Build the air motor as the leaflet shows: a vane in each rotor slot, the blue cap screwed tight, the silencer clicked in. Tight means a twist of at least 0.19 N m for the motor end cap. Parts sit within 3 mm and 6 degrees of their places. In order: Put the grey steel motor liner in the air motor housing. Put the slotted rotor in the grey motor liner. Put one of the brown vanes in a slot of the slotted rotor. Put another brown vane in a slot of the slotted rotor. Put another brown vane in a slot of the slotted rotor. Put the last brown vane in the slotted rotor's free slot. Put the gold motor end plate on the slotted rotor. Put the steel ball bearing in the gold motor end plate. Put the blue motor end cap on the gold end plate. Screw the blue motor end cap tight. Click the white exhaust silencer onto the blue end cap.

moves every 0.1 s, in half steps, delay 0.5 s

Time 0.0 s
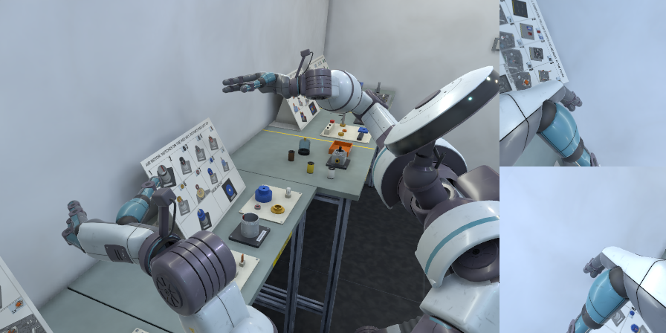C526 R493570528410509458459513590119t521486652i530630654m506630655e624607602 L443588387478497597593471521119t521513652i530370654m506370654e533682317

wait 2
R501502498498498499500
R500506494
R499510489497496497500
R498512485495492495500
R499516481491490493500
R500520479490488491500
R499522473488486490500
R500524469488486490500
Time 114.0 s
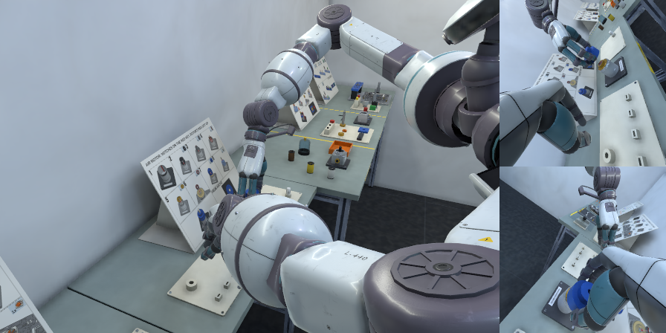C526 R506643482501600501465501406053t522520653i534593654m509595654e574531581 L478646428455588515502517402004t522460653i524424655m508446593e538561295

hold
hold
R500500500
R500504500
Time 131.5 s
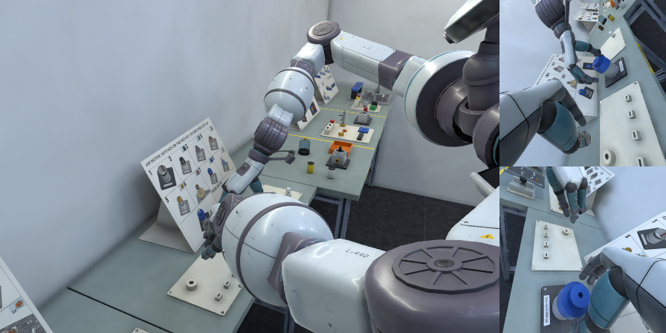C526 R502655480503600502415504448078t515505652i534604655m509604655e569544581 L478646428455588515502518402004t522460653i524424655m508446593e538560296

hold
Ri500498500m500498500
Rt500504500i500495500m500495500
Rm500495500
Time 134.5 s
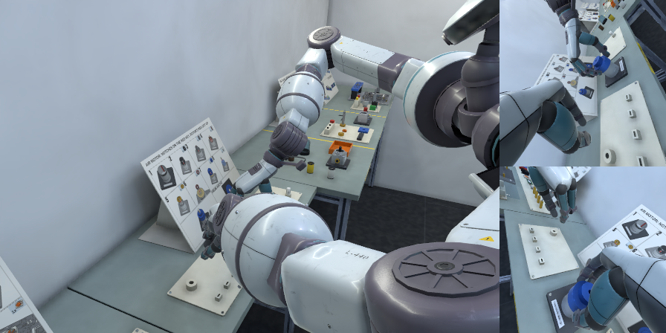C526 R506654478500600499404500471053t517520653i536591655m509596655e569547582 L478646428455588515502518402004t522460653i524424655m508446593e538561295

hold
Rt507516498i498492499m500491498
Rt502504500i500498500m500498500
Rt500499500i500501500m500501500
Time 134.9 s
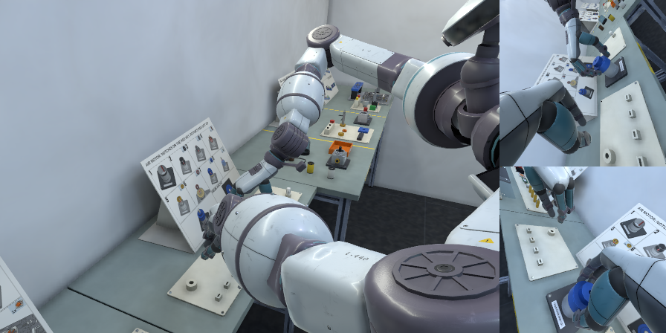C526 R506654478500600499403499474053t517520653i535591655m509596655e569547582 L478646428455588515502518402004t522460653i524424655m508446593e538561295

hold
Rt500499500i499501500m500501500
hold
Rt500497500i500503500m500503500
Rt502493500i500510500m500507500
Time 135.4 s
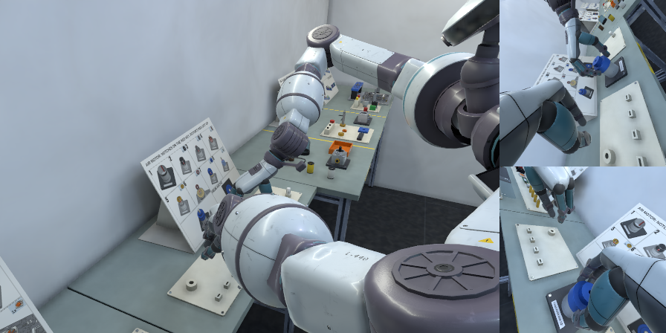C526 R506654478500600499403499474055t517519653i535592655m509596655e569547582 L478646428455588515502518402004t522460653i524424655m508446593e538561295

Rt503492500i499514499m500509499
Rt503495500i499509499m500505499
Rt502499500i499502500
hold
R500494500
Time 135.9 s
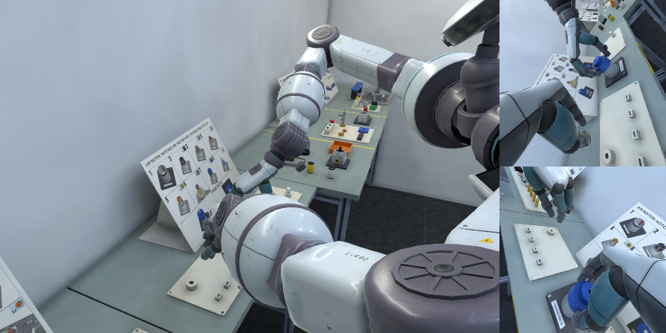C526 R506654478500600499403500475061t517516653i535595655m509599655e569547582 L478646428455588515502518402004t522460653i524424655m508446593e538561295

R500480500t501500500
R500464500
R500454500
R500452500
R500456500
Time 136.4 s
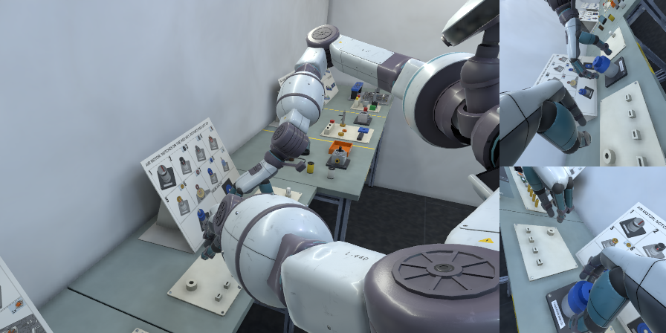C526 R506654478500600499403500475075t520510653i534606654m509606654e569547582 L478646428455588515502518402004t522460653i524424655m508446593e538561295

R500464500
hold
R498494499
hold
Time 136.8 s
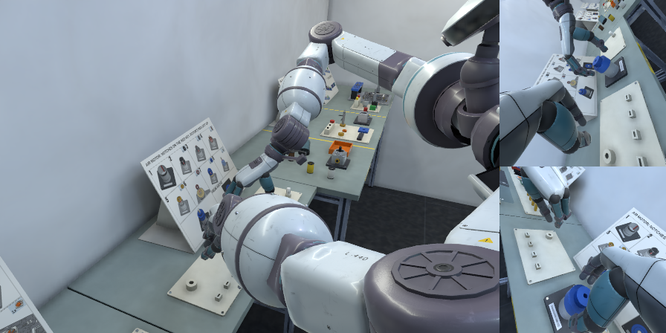C526 R506648478500600499403499475074t521511653i534605655m509606654e571543582 L478646428455588515502518402004t522460653i524424655m508446593e538561295

hold
Ri500501500m500499500
Rt500496501i498505501m499490497
Rt500488501i494512501m498473485
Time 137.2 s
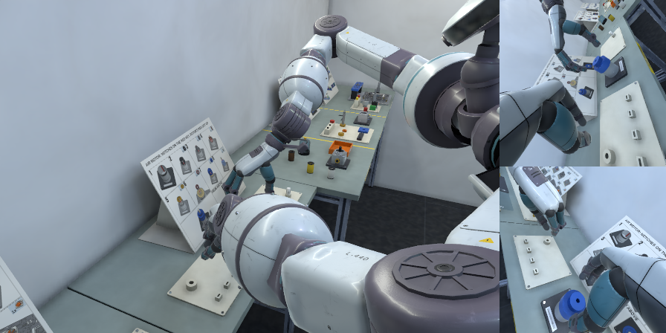C526 R506641478500600499403499475074t521511653i534605655m509606654e573538583 L478646428455588515502518402004t522460653i524424655m508446593e538561295

Rt500483500i491519499m498454459
Rt500482499i492517498m500462451
Rt500487498i493511497m501480463
hold
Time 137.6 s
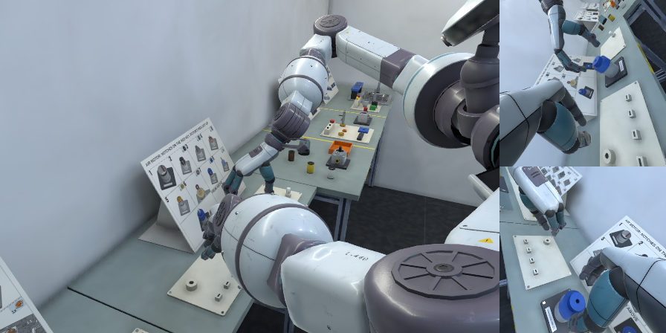C526 R505640478500600499403500475074t521510653i534606655m509605654e573538583 L478646428455588515502518402004t522460653i524424655m508446593e538561295

Ri498501499m501498492
Rm500500494
hold
hold
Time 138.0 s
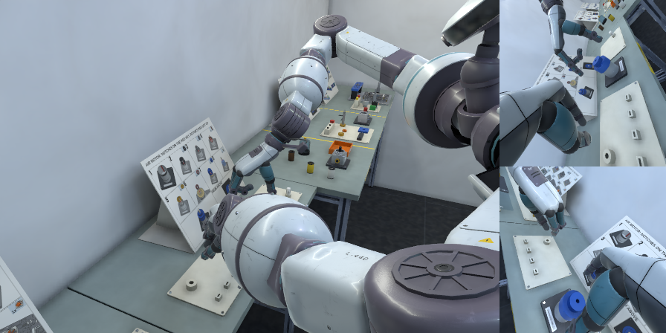C526 R505640478500600499403500475080t521491653i524627654m507556607e573538583 L478646428455588515502518402004t522460653i524424655m508446593e538561295

hold
hold
hold
hold
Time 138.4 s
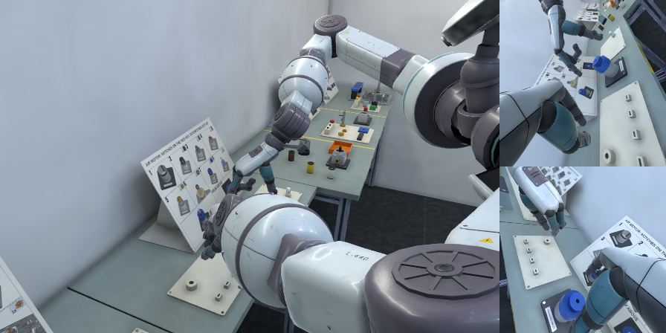C526 R505640478500600499403500475085t521486652i521629652m508554594e573538583 L478646428455588515502518402004t522460653i524424655m508446593e538561295

R507490510499494502500t500503501i500489502
R514480523499488504500t500507501i500486502
R527478543500480508500t500510501i500485501
R540484559501470513500t500510500i500488500
R547492569502464515500t500510500i500489500e642550565
R550498574504462516500t500510500i500490500
R547504569504464514500t500511500i500490500
R541506561505468512500t500511500i500489500
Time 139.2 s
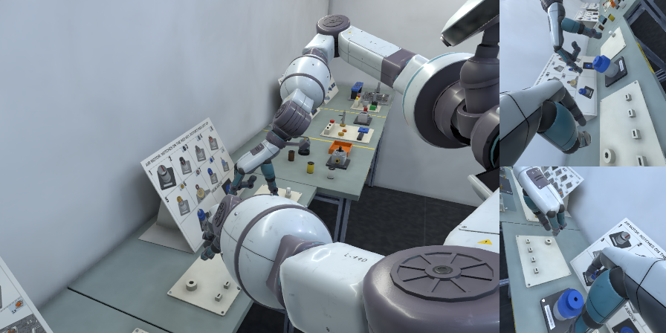C526 R507639480498600499404498471077t521489653i521619654m508554593e578538585 L478646428455588515502518402004t522460653i524424655m508446593e538561295

R536506556505470512500t500511500i501489500
R537508554505470512500t500511500i501489500
R539512554506470510500t500511500i501489500e622624495
R540514557507468510500t500510500i501490500
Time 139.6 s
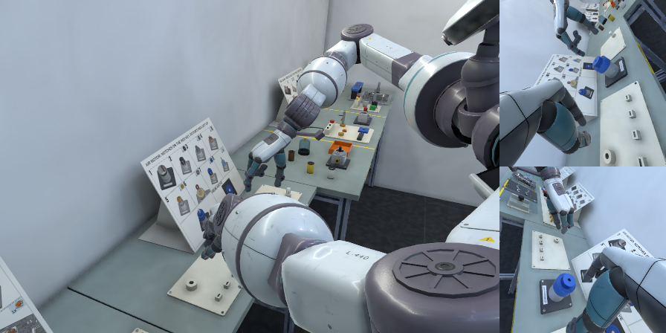C526 R515636494488599500415489449056t521503653i521604654m508554593e606547598 L478646428455588515502518402004t521460653i524424655m508446593e538561295

R542518564509468511500t500510500i500497500
R545520569511466513500t500510500i500497500
R548528572513464514500t500499500i499500500
R550538574515462514500t501504499i501492499m500500498
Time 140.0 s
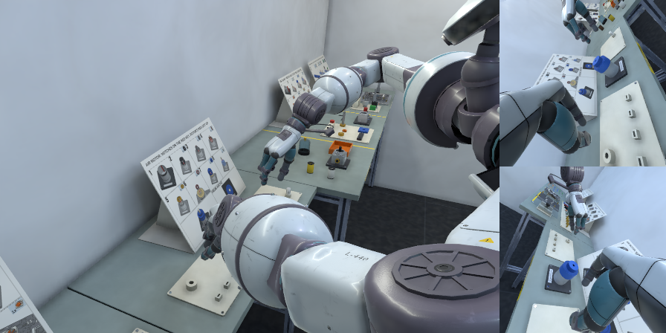C526 R523637506477597499430483431036t521516653i522591654m508554593e635569602 L478646428455588515502518402004t522460653i524424655m508446593e538561295

R547546571515464513500t500501500i500499500m501500500
R538552558512472510500t500504500
R526552541509482505500t500504501m500500501
R514548523508490502500t500504499i500496499m499500500e514502494
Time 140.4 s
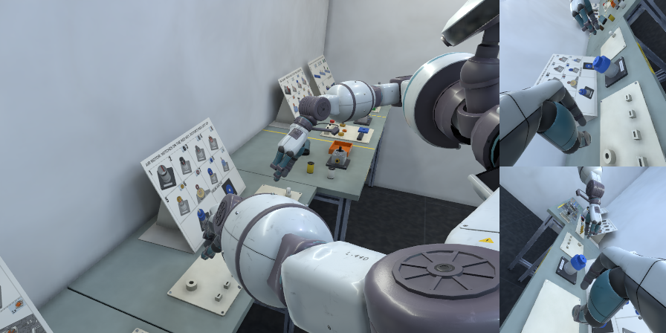C526 R530640517469595499447482417021t521527653i523583654m508554593e659591597 L478646428455588515502518402004t522460653i524424655m508446593e538561295

R506536510t499500500i500501500
R501520502t500502499i500500501
Rt501509499i501494499m500500497
Rt500499500i500501500m500500499
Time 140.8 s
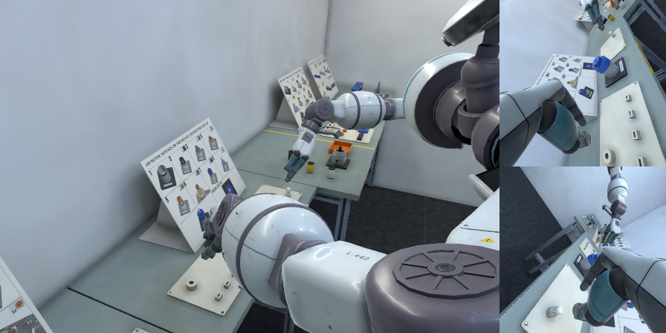C526 R540649533457590498474486404016t522531653i523580654m509554593e675603588 L478646428455588515502518402004t522460653i524424655m508446593e538561295

Rt499498501m500500501
Rt499496501
hold
R498504501
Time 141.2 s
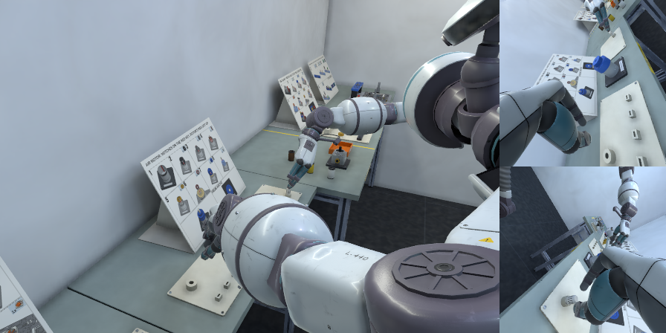C526 R542657536456590499479488403013t521534653i523581655m508554593e677604587 L478646428455588515502518402004t522460653i524424655m508446593e538561295

R495514503
R495524503
R498528501500502500500
R498524499
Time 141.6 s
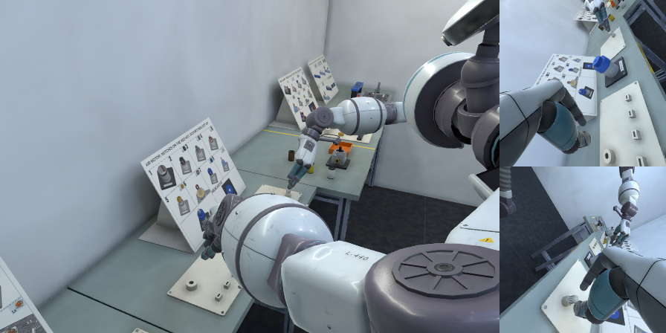C526 R542657536456590499479489403012t521535653i523580654m508554592e677604587 L478646428455588515502518402004t522460653i524424655m508446593e538561295

R500514500
hold
hold
hold
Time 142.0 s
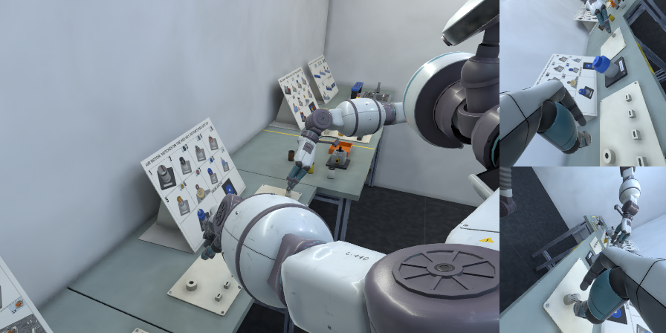C526 R541659537456590499478489403013t521535653i523581654m508554593e676604588 L478646428455588515502518402004t522460653i524424655m508446593e538561295

Rt500504500i500499500
Rt500506500i500497501
Rt500506500
Rt500505500i500495500
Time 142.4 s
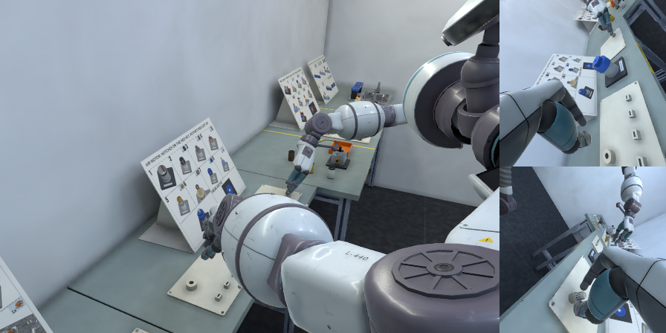C526 R541663537456590499478489403013t521535653i523581654m508554593e676604587 L478646428455588515502518402004t522460653i524424655m508446593e538561295

Rt500505500i501493500
Rt500504500i501493500
Rt500501500i500498500
Rt501507498i501493497m500500498
Rt501513495i502487495m500499496
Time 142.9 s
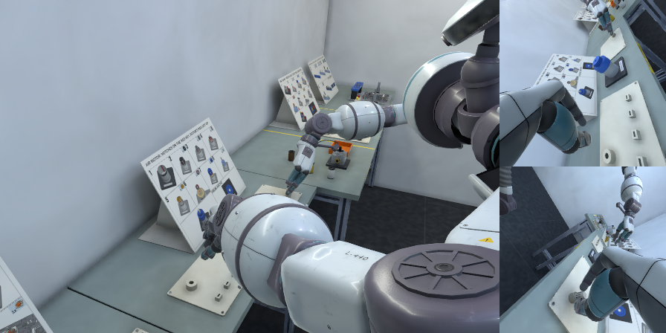C526 R541663537456590500478489403006t521540653i523579655m508554593e676604587 L478646428455588515502518402004t522460653i524424655m508446593e538561295

Rt502517494i503484494
Rm500500496
Ri503484495m501500496
Ri502484495m501500496
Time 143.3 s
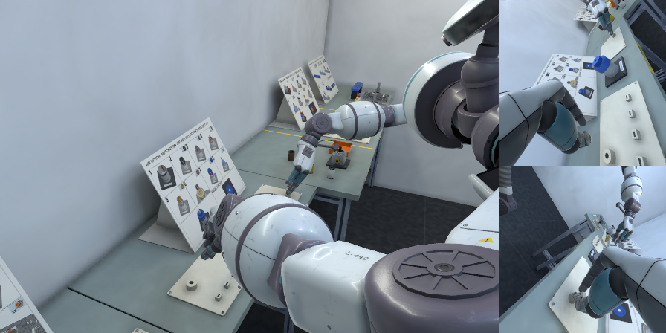C526 R541663537456590500478489403002t521542654i524575656m508554593e676604587 L478646428455588515502518402004t522460653i524424655m508446593e538561295

Rm500500496
hold
R500494500m500500496
R500474500
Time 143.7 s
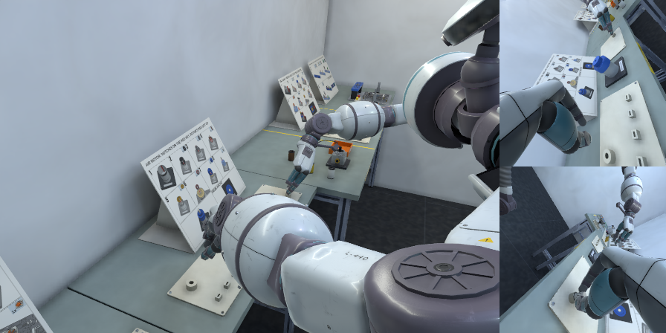C526 R541663537456590500478489403000t521544653i524573655m508554589e676604587 L478646428455588515502518402004t522460653i524424655m508446593e538561295

R497452497m500501497e496488505
R489428487e486480513
R481416472e469472520
R468418452m500501498
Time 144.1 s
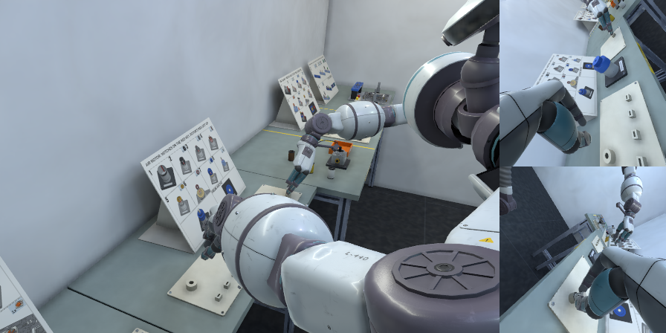C526 R541663537456590500478489403000t521544653i524573655m509554584e676604587 L478646428455588515502518402004t522460653i524424655m508446593e538561295

R458428434
R449442421
R447456416
R450470419
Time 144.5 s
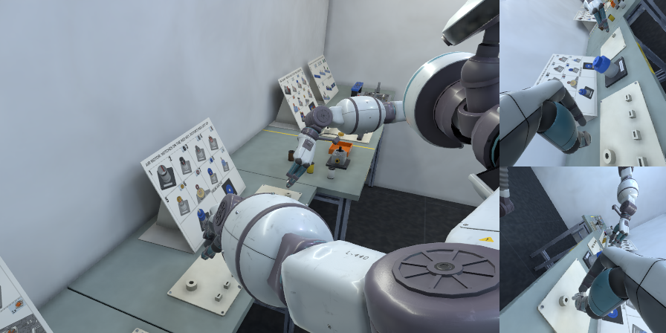C526 R540653536456590500478489403000t521544653i524573655m509555580e675602588 L478646428455588515502518402004t522460653i524424655m508446593e538561295

R453480424
R454486427498500501500
R455492429e383380503
R455496429e382400492 Le500502500
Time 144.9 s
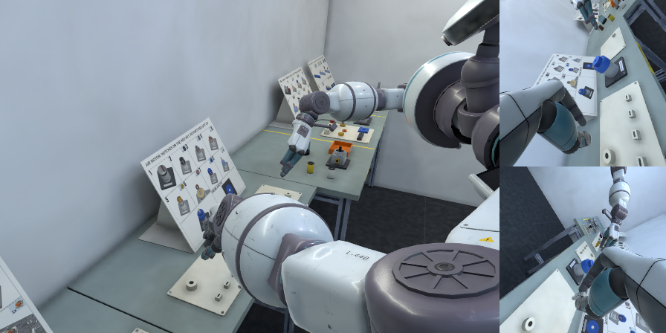C526 R532638523457590500477489403000t521544653i524573655m509556578e660592596 L478646428455588515502517402004t522460653i524424655m508446593e538561295

R453502424e374412481
R450506419e364420468
R451516422e370436461
R459522430e393468466
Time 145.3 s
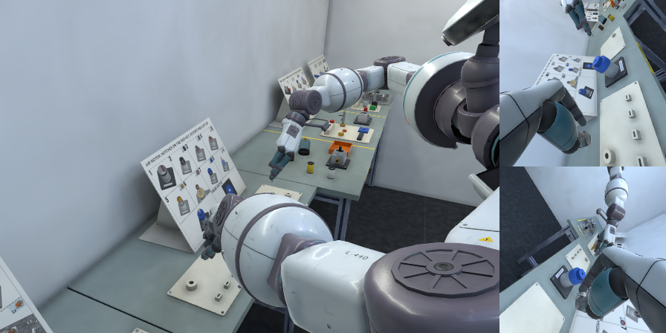C526 R522633506457590500477489403000t521544653i524573655m509556578e635569602 L478646428455588515502517402004t522460653i524424655m508446593e538561295

R474530453e426502475
R486528477
R495522495
R499512502
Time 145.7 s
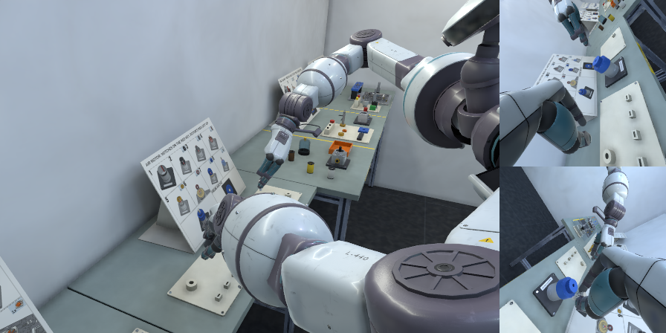C526 R513633491458591500477489403000t521544653i524573655m509556578e608548598 L478646428455588515502517402004t522460653i524424655m508446593e538561295

hold
hold
hold
hold
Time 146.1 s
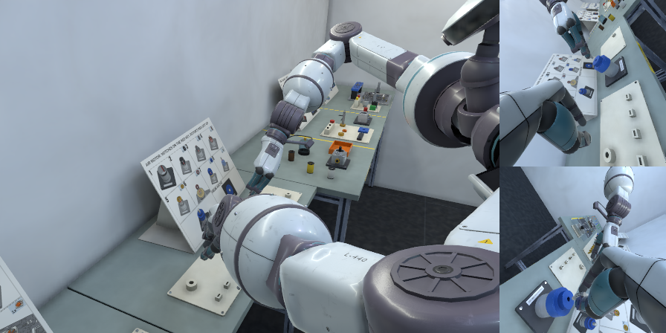C526 R506638479458591499478489403000t521544653i524573655m509556578e590545592 L478646428455588515502518402004t521460653i524424655m508446593e538561295

hold
R502504501
R502510501498500499500
R500512500
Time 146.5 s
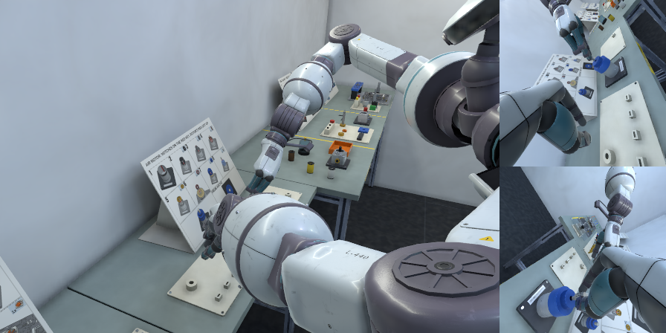C526 R506639480457590499478488403000t521544653i524573655m509556578e590546592 L478646428455588515502517402004t522460653i524424655m508446593e538561295

R500512500
R500512500
R500512500
R500512500
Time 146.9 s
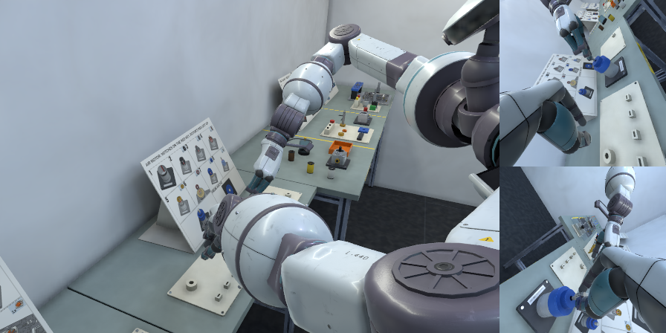C526 R506640480457590499478488403000t521544653i524573655m509556578e590546593 L478646428455588515502518402004t522460653i524424655m508446593e538561295

R500512500
R500516500
R499520502t505515495
hold
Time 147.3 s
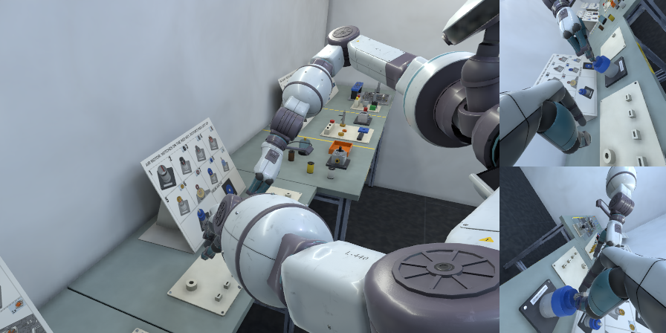C526 R506642479457590498478487403000t521544653i524573655m509556578e589548593 L478646428455588515502518402004t522460653i524424655m508446593e538561295

R498502501500500500500t504515495
hold
hold
hold
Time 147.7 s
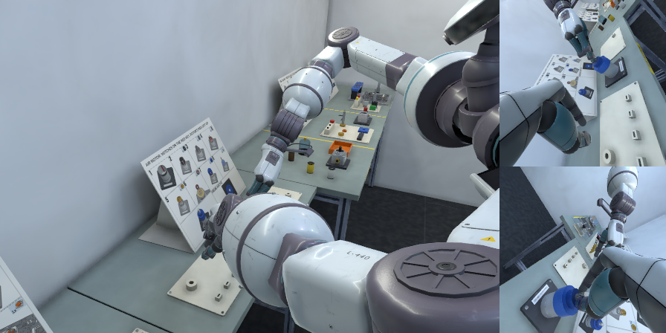C526 R507644479457590498478487403000t519545652i524573655m509556578e589549593 L478646428455588515502518402004t522460653i524424655m508446593e538561295

hold
hold
R496502501
R496500501
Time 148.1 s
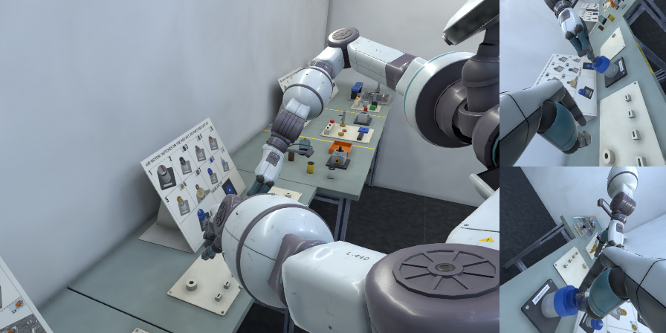C526 R507644479457590498478487403000t519545652i524573655m509556578e589549593 L478646428455588515502518402004t522460653i524424655m508446593e538561295

R496498501
hold
hold
L500502500
hold
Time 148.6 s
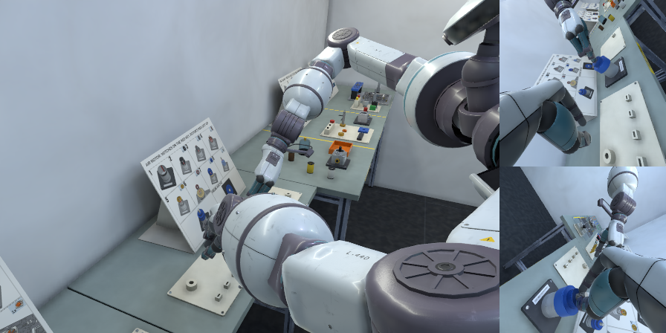C526 R507644479457590498478487403000t519545652i524573655m509556578e589549593 L478646428455588515502518402004t522460653i524424655m508446593e538561295

hold
hold
R500500500
hold
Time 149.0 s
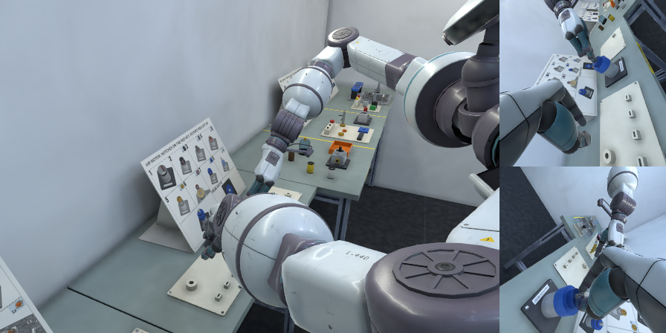C526 R507644479457590498478487403000t519545652i524573655m509556578e589549593 L478646428455588515502518402004t522460653i524424655m508446593e538561295

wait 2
Rt502509498i502490497
Rt500502500i500498500
Rt500499500i500501500
hold
Rt500499499i500501499
hold
Rt500496500i499504500
Rt501492501i498507500m500500502
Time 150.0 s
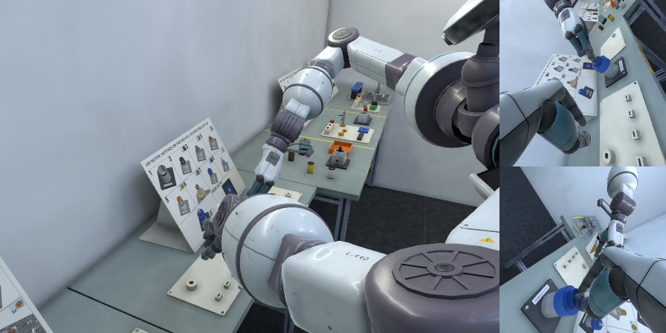C526 R507644479457590498478487403000t519544653i524573655m509556578e589549593 L478646428455588515502518402004t522460653i524424655m508446593e538561295

Rt502493501i499506500m500499509
Rt502496501i500503500m500499506
Rm500499509
Ri500499500m500500507
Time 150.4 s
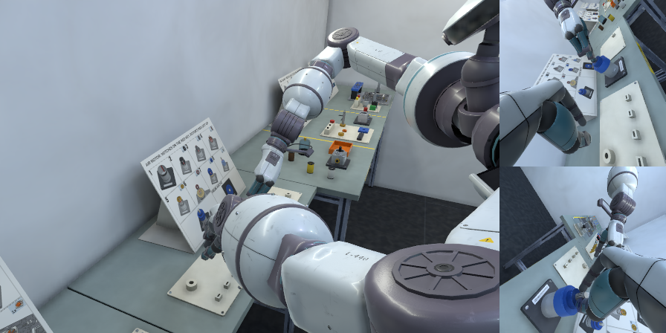C526 R507644479457590498478487403003t519542652i524575655m509556578e589549593 L478646428455588515502518402004t522460653i524424655m508446593e538561295

R500494500m500500506
R498476499
R499458504m500500502
R506444514501502498500
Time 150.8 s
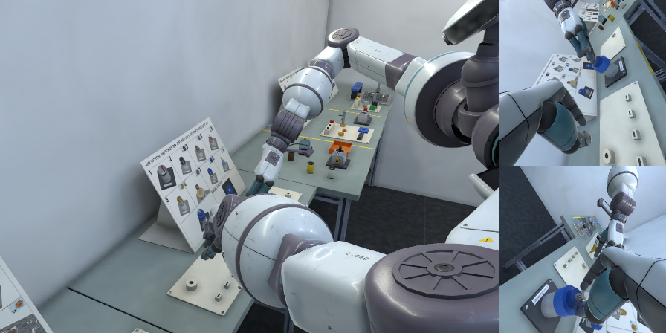C526 R507644479457590498478487403013t521535653i523582655m509555585e589549593 L478646428455588515502518402004t522460653i524424655m508446593e538561295

R516442532e554462513
R528452556e588486527
R538466571e613524536
R544484579
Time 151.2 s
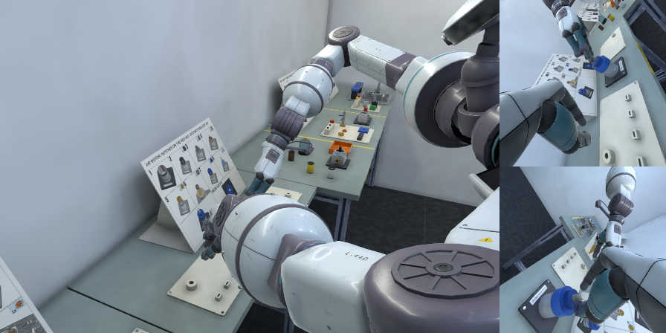C526 R506640479457590498478487403012t521535653i523581655m509554592e590548593 L478646428455588515502518402004t522460653i524424655m508446593e538561295

R542494578500500500500
R540506572
R535516560
R525524542
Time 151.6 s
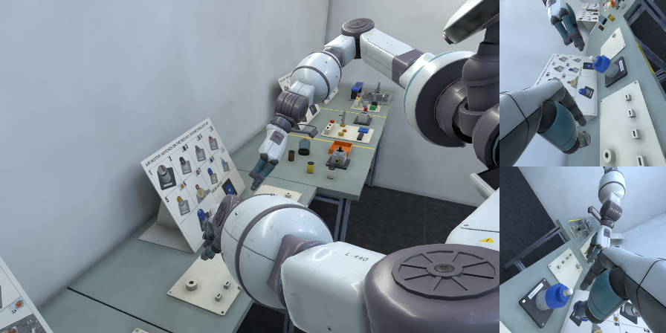C526 R509630486457590498477487404012t521535653i523581655m509554593e601541596 L478646428455588515502518402004t521460653i524424655m508446593e539560295

R513524527
R504516514
hold
hold
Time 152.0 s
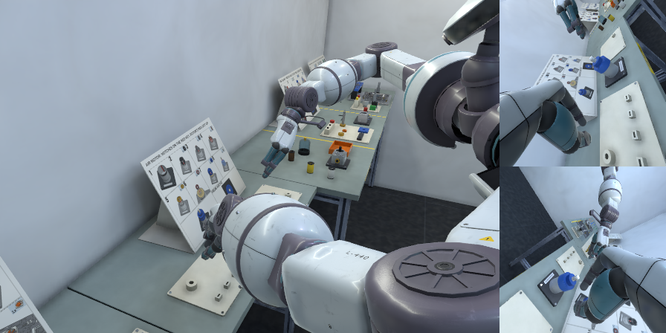C526 R518628502456590498477486404012t521535653i523581655m509554593e628560602 L478646428455588515502518402004t522460653i524424655m508446593e538561295

hold
hold
hold
hold
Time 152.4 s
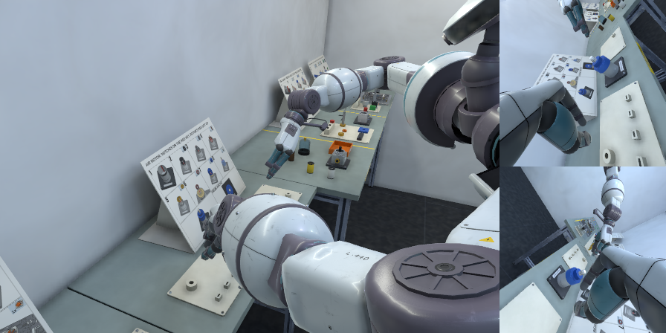C526 R522632508456590498477487404012t521535653i523581655m509554593e638572602 L478646428455588515502518402004t522460653i524424655m508446593e539561295

hold
hold
hold
hold
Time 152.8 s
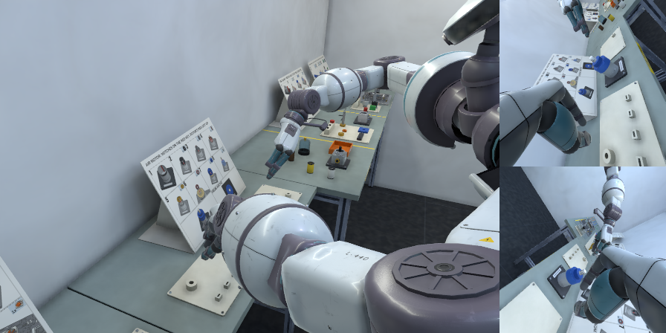C526 R522632509457590498477487404012t521535653i523581655m509554593e638572602 L478646428455588515502518402004t522460653i524424655m508446593e538561295

hold
hold
hold
hold
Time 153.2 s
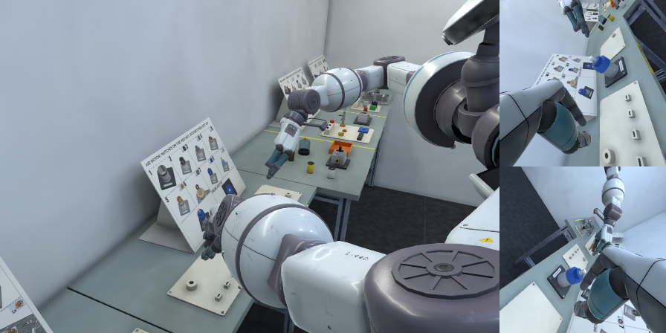C526 R522632509457590499477487404012t521535653i523581655m509554593e638572602 L478646428455588515502518402004t522460653i524424655m508446593e538561295

done
